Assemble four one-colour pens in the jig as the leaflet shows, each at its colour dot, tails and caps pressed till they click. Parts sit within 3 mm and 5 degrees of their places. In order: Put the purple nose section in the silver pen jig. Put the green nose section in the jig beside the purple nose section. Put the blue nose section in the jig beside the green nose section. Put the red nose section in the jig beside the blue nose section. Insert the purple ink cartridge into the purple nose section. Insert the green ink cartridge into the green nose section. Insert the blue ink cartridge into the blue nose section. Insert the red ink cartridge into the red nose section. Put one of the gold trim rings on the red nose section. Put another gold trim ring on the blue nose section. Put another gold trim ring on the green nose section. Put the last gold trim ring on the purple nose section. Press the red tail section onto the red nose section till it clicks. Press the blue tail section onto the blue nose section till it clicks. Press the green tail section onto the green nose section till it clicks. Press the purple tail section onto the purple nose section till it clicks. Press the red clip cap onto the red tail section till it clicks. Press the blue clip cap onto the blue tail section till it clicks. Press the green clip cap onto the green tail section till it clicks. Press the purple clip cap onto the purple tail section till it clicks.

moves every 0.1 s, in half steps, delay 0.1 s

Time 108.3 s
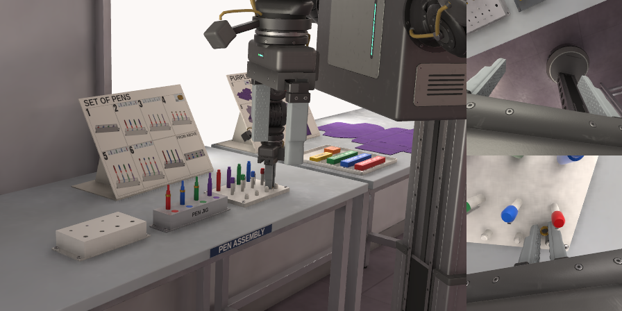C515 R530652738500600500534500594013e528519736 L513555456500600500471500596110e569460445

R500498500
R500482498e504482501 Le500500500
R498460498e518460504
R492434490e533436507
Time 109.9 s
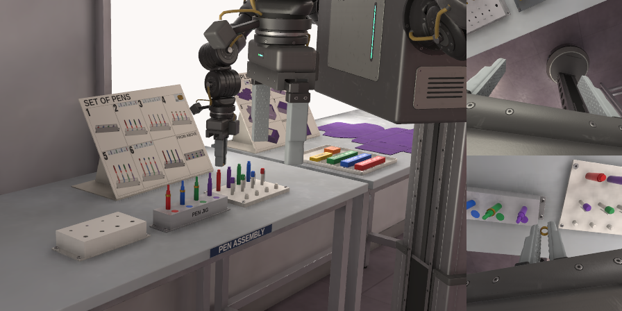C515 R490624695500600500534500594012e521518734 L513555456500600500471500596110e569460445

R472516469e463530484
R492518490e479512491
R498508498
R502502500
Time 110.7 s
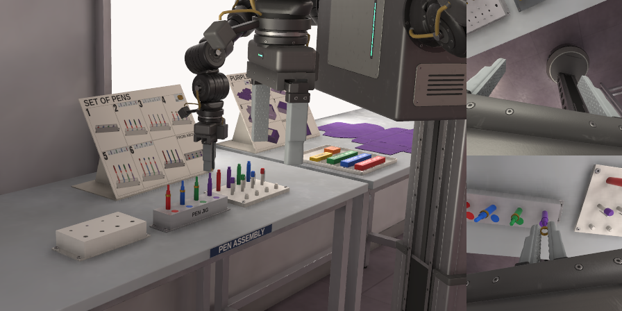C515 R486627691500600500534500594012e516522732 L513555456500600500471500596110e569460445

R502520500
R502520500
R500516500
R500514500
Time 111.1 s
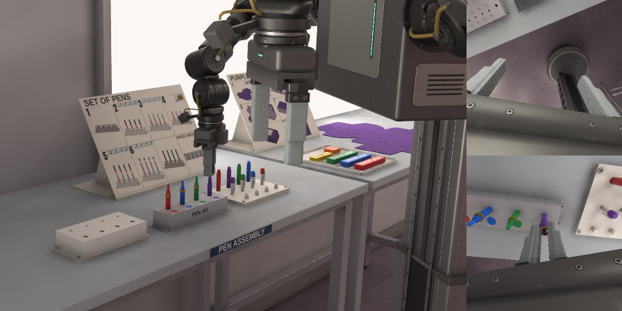C515 R487631691501600500534500594012e515523731 L513555457500600500471500596110e569460445

R500510500
R500510500
R500510500
R500512500
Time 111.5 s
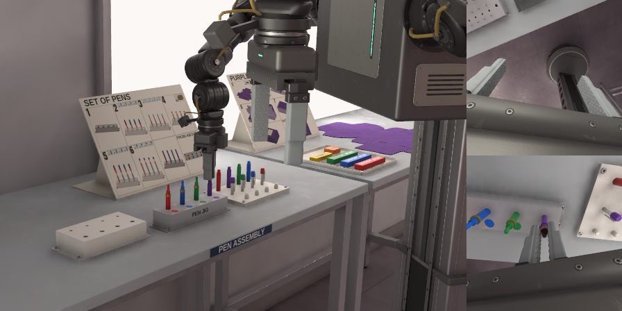C515 R486633691500600500534500594012e514525731 L513555456500600500471500596110e569460445

R500512500
R500510500
R500508498
hold
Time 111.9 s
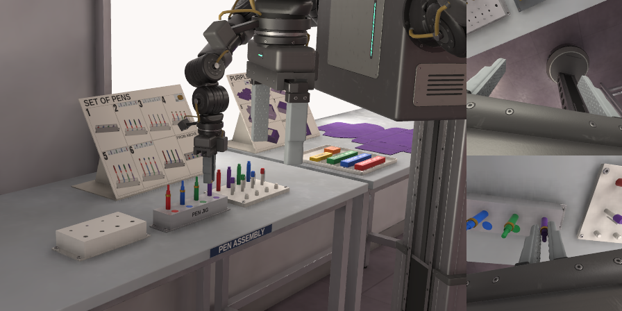C515 R486635691500600500534500594012e513526730 L513555457500600500471500596110e569460445

hold
R500500500
hold
hold
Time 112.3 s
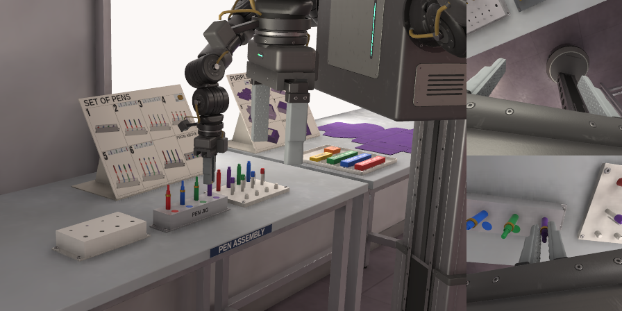C515 R486636691500600500534500594012e513526730 L513555457500600500471500596110e569460445

hold
R500500500500500500514
R500500500500500500512
hold
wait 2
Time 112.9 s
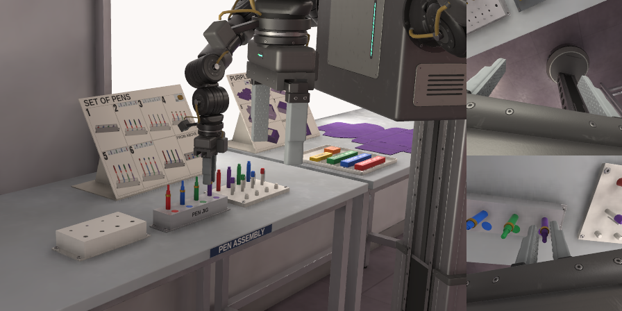C515 R486636691500600500534500594024e513526730 L513555457500600500471500596110e569460445

hold
R500494500
R500476500
R502454502500502500505
R503430505502506500500
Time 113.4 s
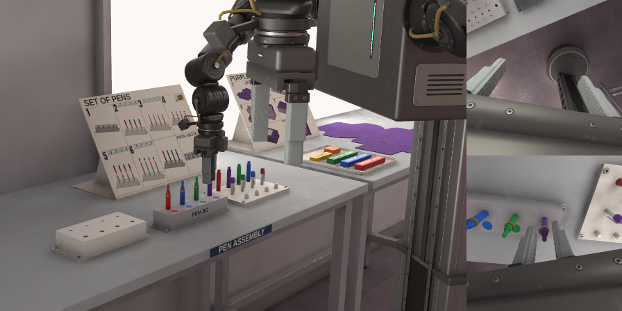C515 R486633691500600500534500594024e515524731 L513555457500600500471500596110e569460445

R504430521502512500497
R510460557500518500500
R515492591498522500500
R520510609500524500500
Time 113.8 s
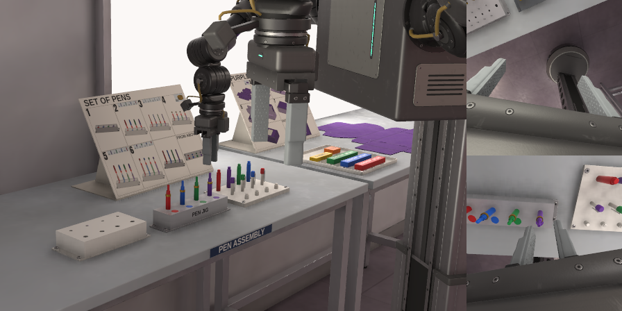C515 R487622696500600500541500591026e520517733 L513555456500600500471500596110e569460445

R520516609500524500500
R520518609500524500500
R515524593500522500500
R511546564500520500500
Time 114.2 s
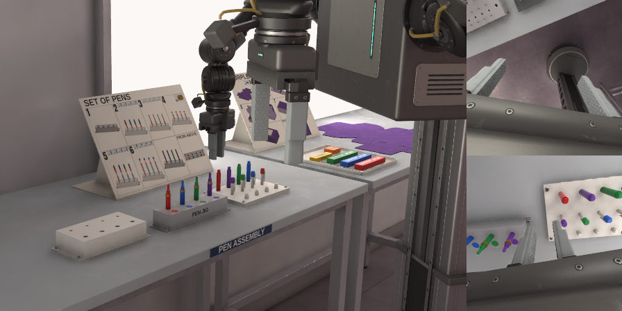C515 R491626720500600500557500582026e529509736 L513555457500600500471500596110e569460445

R505566532500514500500
R502568511
R500558502
R500546500
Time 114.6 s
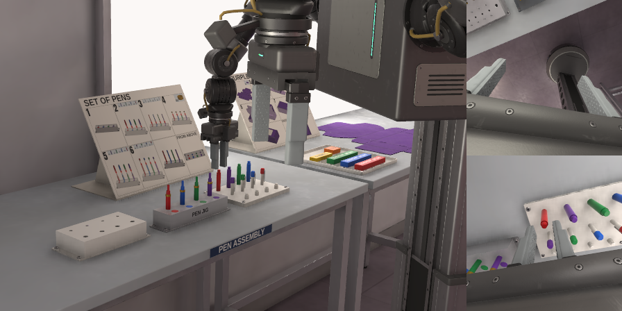C515 R492638727501600499563500577026e524516735 L513555457500600500471500596110e569460445

R502534500
R502518498
hold
hold
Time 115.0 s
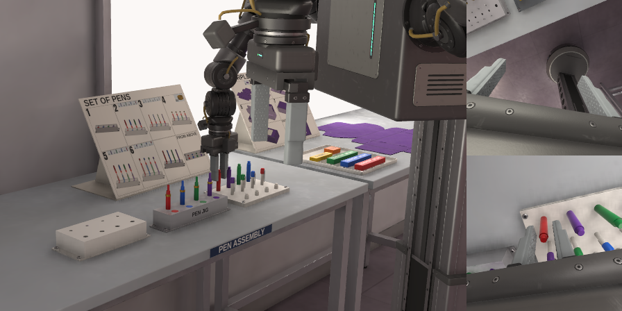C515 R492644726500600500563500577026e522519734 L513555457500600500471500596110e569460445

hold
R500500500500502500474
hold
hold
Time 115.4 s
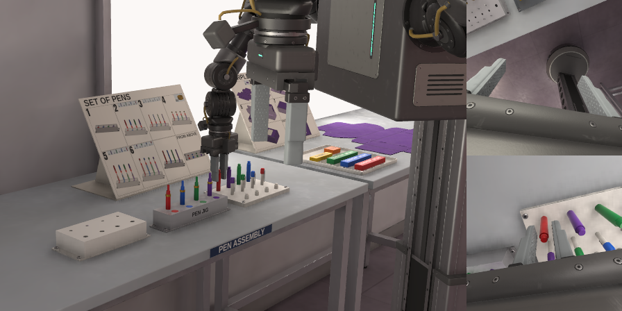C515 R492644726500600500564500577012e522519734 L513555457500600500471500596110e569460445

R500498500
hold
R500482500
R500464500
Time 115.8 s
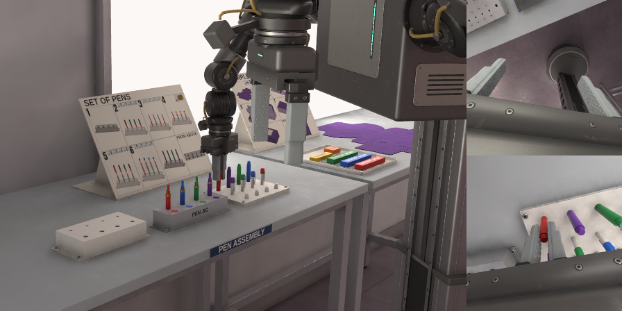C515 R492643726500600500564500577012e522519734 L513555457500600500471500596110e569460445

R498438500
R499422496e540456513
R486426468
R469442434
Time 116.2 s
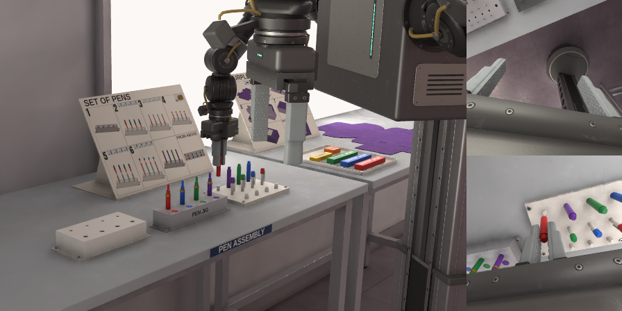C515 R491629724500600500564500577012e529511736 L513555457500600500471500596110e569460445

R457460407
R449472393
R446482388
R448484391
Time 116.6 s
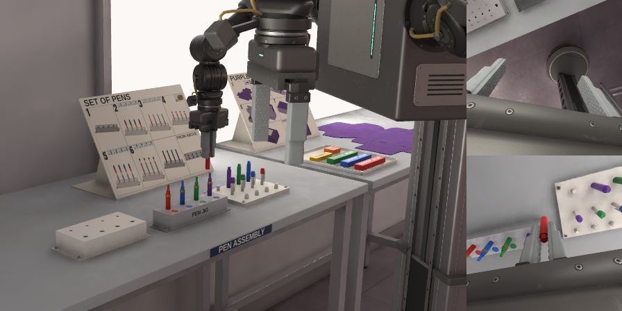C515 R482622704500600500564500577012e521516734 L513555457500600500471500596110e569460445

R450482389
R450480391
R450482391
R448482389
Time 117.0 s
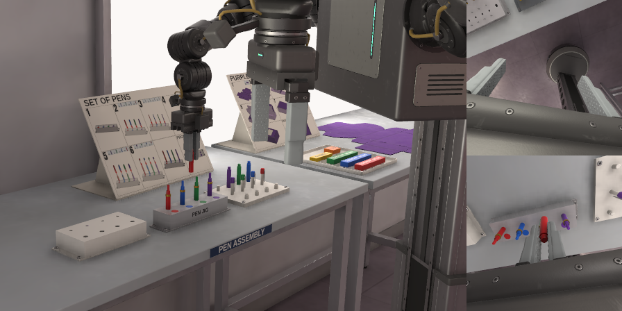C515 R473619685500600500564500577012e510524729 L513555457500600500471500596110e569460445

R451484393e408526435
R452484398e408504431
R465496425e430496444
R483514457e459496465
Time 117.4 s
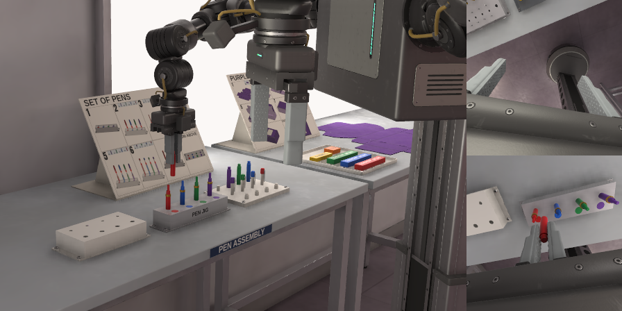C515 R463616663500600500564500577012e489529713 L512555456500600500471500596110e569459445

R495520485e483500484
R498510498
hold
hold
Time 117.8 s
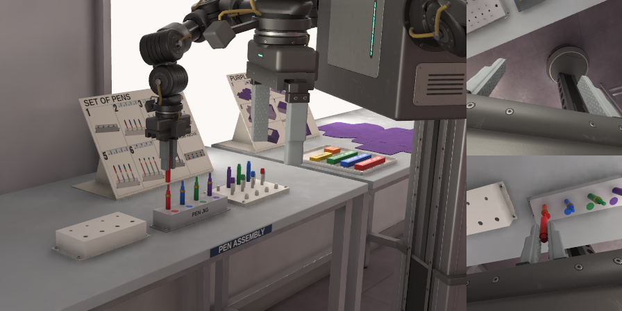C515 R462618661500600500564500577012e487529711 L513555457500600500471500596110e569459445

hold
R500506498
R502514500
R502520500
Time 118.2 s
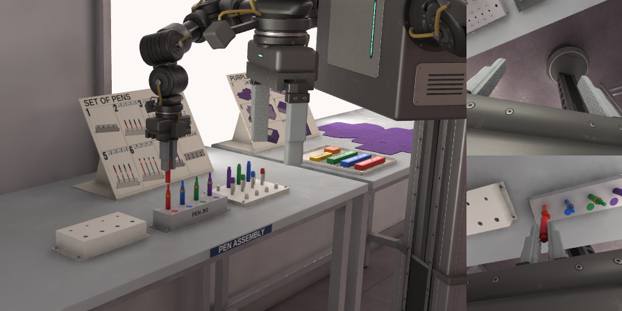C515 R462620661500600500564500577012e487530711 L513555456500600500471500596110e569460444

R502520500
R500518500
R500514500
R500510500
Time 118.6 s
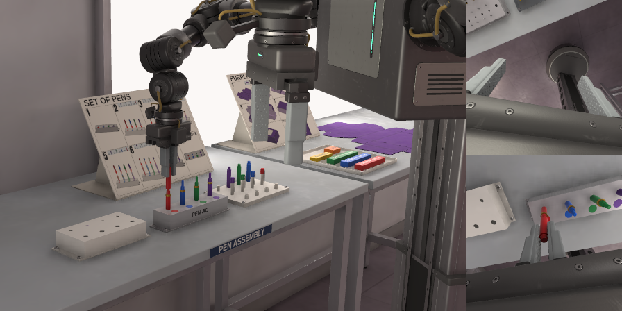C515 R462623661500600500564500577012e487532711 L513555457500600500471500596110e569460444

R500508500
R500508500
R500510500
R500512500
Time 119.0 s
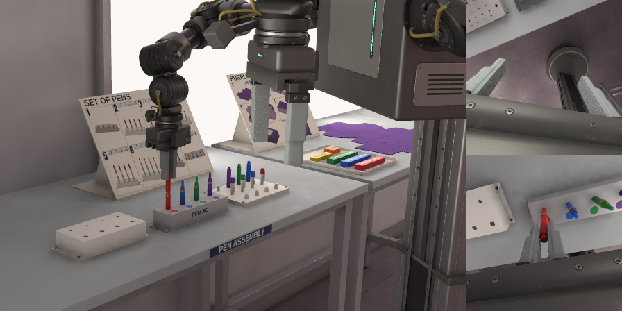C515 R462625661500600500564500577012e486532711 L513555456500600500471500596110e569460444

R500514500
R502510500
hold
hold
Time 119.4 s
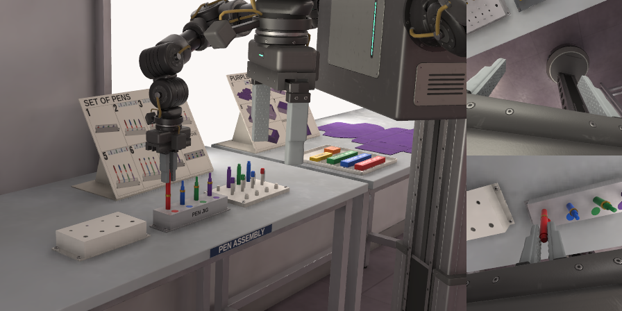C515 R462626661500600500564500577012e487533710 L513555456500600500471500596110e569459444

hold
R500504500500500498515
R500496500
R500480500
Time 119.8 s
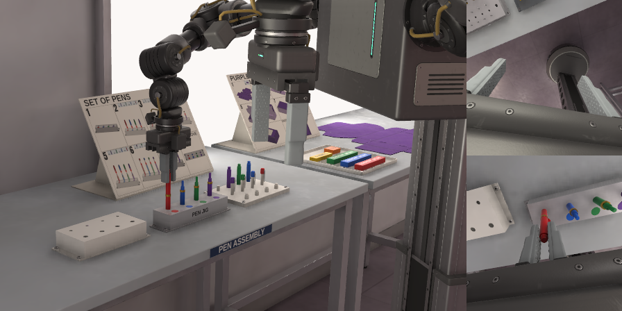C515 R462626661500600500564500577020e486533710 L513555456500600500471500596110e569460444

R500456500
R502430502e501456513
R506414510
R523430538
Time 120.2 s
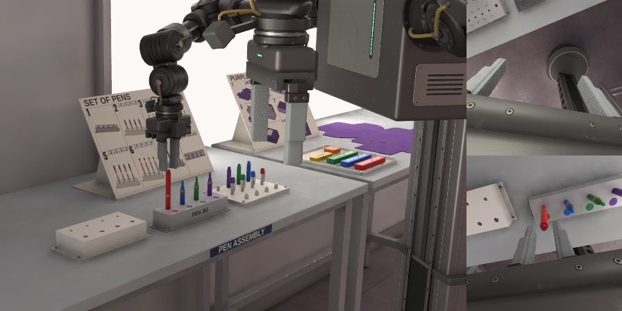C515 R462614662500600500564500577027e487526713 L513555456500600500471500596110e569460445

R542460570
R555484596
R558496602
R558500602
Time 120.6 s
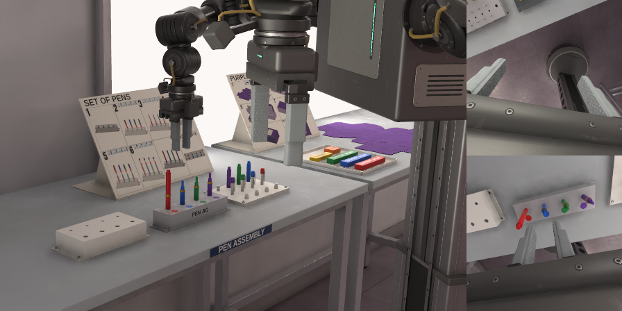C515 R472609678500600500564500577027e503521725 L513555457500600500471500596110e569460445

R558500600
R557498598
R557500598
R556500600
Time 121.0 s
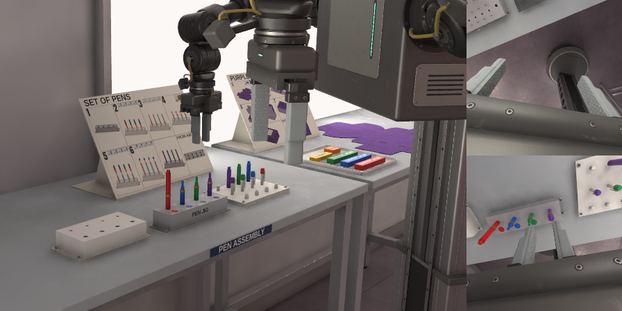C515 R483609698501600500564500577027e524515735 L513555456500600500471500596110e569460445

R558500602
R558500602500500502500e601470518
R558500600e592478510
R557500598
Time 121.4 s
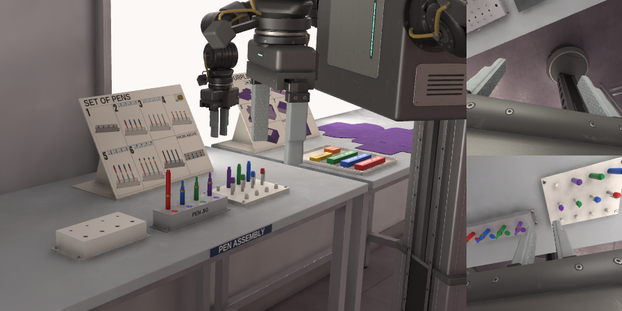C515 R493609716500600500564500577027e539510738 L513555457500600500471500596110e569460445

R557498598
R556498600
R557502598
R555514596e544494497
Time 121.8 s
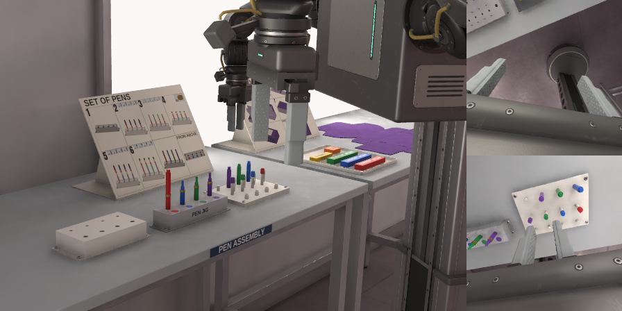C515 R505609736500600500564500577027e554505738 L513555456500600500471500596110e569460445

R552530591
R537562567
R524590542
R507604516
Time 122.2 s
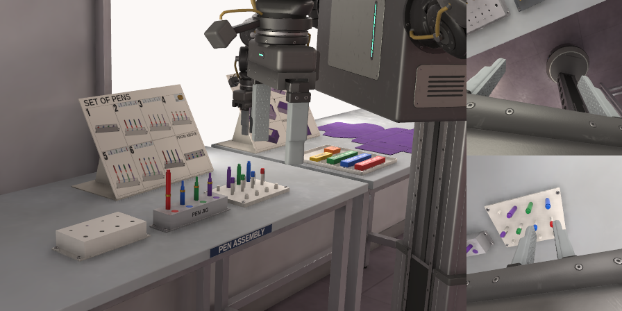C515 R514617752500600499564501577027e559506738 L513555457500600500471500596110e569460445

R499600504e448548503 Le500500498
R498584500
R498566498
R500552498e444516496
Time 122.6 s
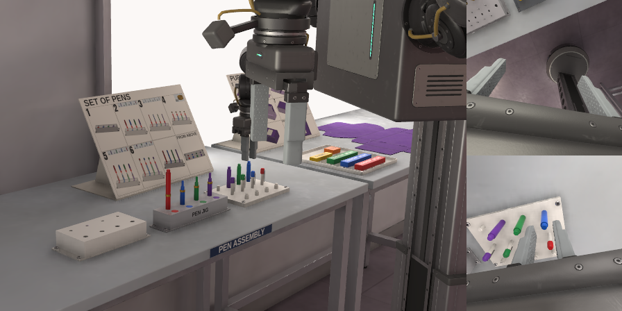C515 R514638753500600500564500577027e546516739 L513555457500600500471500596110e569460444

R500540500e444508494
R502524500e462504496
hold
hold
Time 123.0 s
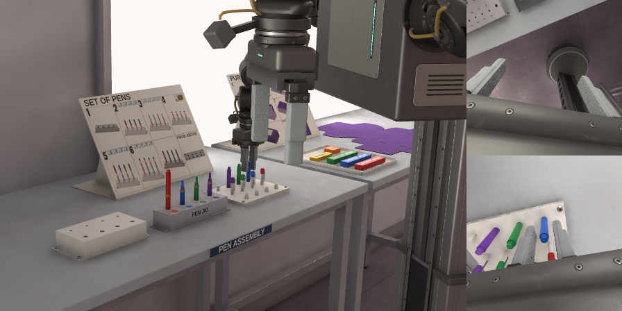C515 R514644753500600500564500577027e538517738 L512555457500600500471500596110e569460444

R500500498
hold
hold
R500500500500500500474
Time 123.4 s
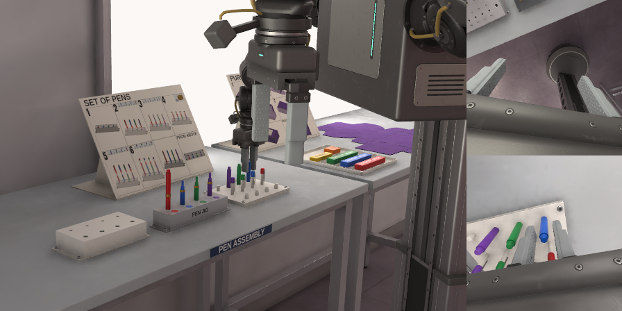C515 R514644753500600500564500577027e538517738 L513555457500600500471500596110e569460444

hold
hold
hold
hold
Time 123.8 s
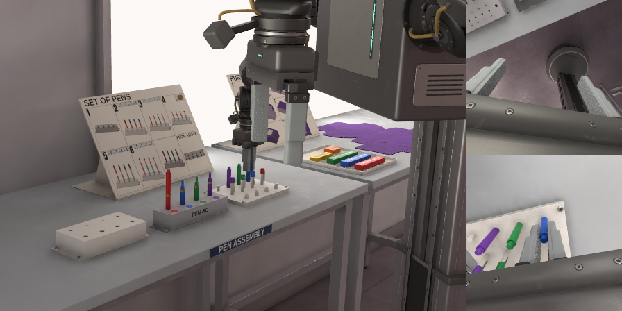C515 R514644753500600500564500577012e538517738 L513555457500600500471500596110e569460444

hold
R500490500
R500472500e520480504
R500452500e532468503 Le500498500
R502436500e546462504
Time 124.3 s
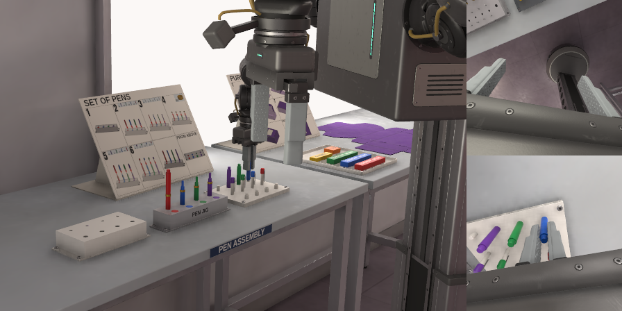C515 R514640753500600500564500577012e542514738 L513555457500600500471500596110e569460444

R496424491
R487414475
R474428449
R459456424
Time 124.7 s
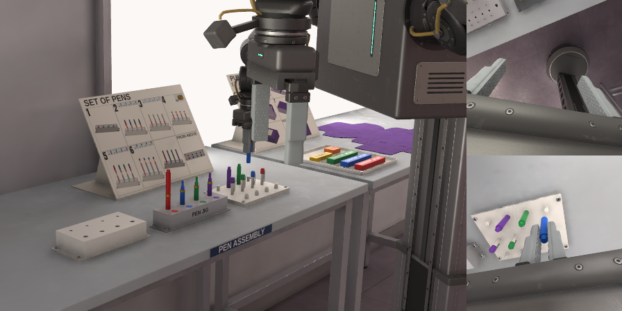C515 R513625750499600500564500577012e551506739 L513555457500600500471500596110e569459444

R447480405
R442488398
R445488402e459518499
R448488401e455526499
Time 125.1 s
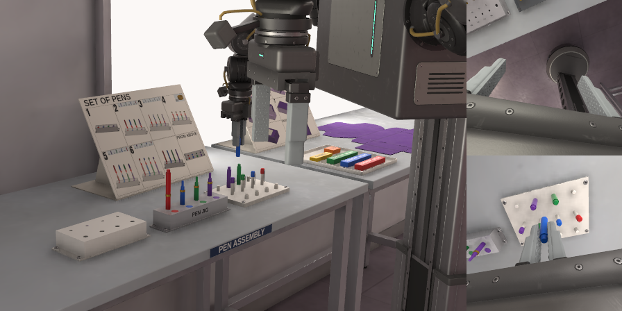C515 R503620732500600500564500577012e545507738 L513555456500600500471500596110e569459444

R448488401
R448488401
R446490398
R446490400
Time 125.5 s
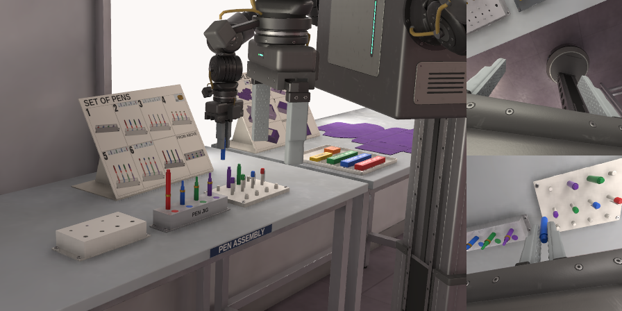C515 R492617712500600500564500577012e533513737 L513555457500600500471500596110e569459444

R446488400
R446488400
R448488401
R448488401
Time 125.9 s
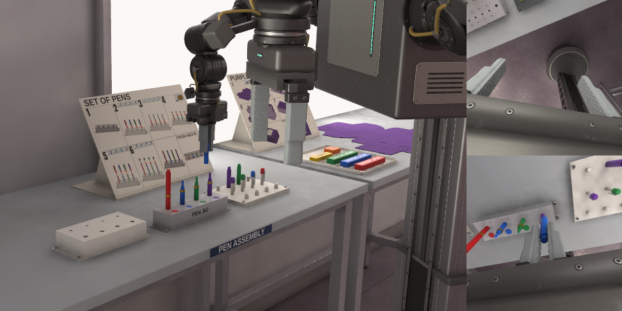C515 R483615694500600500564500577012e519517733 L513555457500600500471500596110e569459444

R449492405
R451500412
R465512435
R483526466
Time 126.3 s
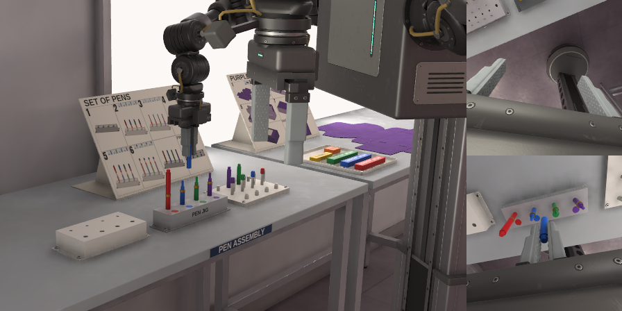C515 R473614675500600500564500577012e500522723 L513555456500600500471500596110e569459444

R498530491
hold
hold
hold
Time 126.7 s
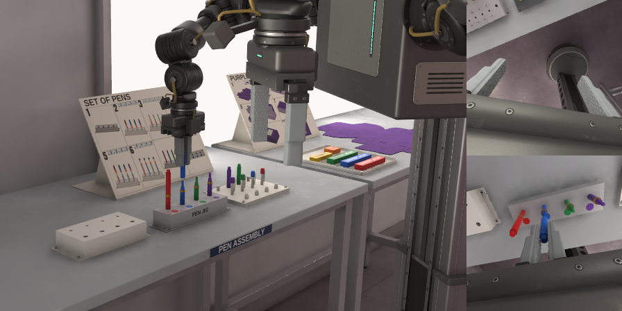C515 R470618671500600500564500577012e496525720 L513555457500600500471500596110e569459444

R498500498
hold
R500506500
R500514502
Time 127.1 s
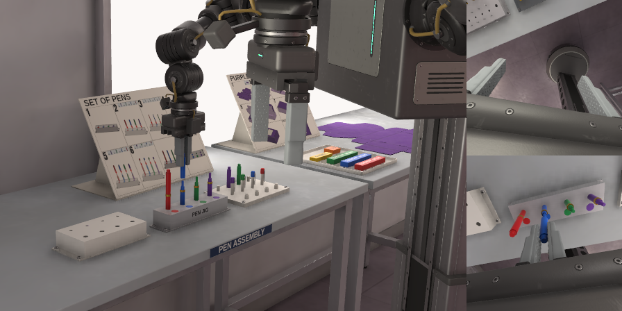C515 R470619671500600500564500577012e496525720 L513555456500600500471500596110e569459444

R500520500
R500522500
R502518500
R500514500
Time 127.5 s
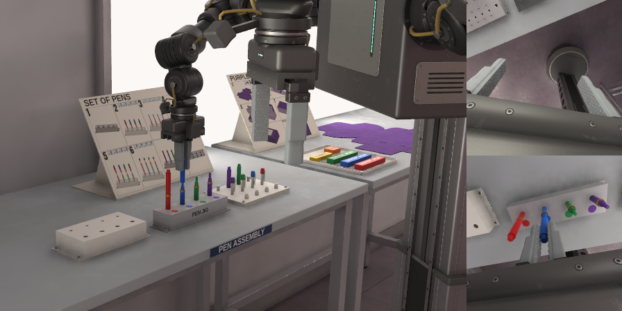C515 R470623671500600500564500577012e495527719 L513555457500600500471500596110e569459444

R500510500
R500508500
R500508500
R500508500
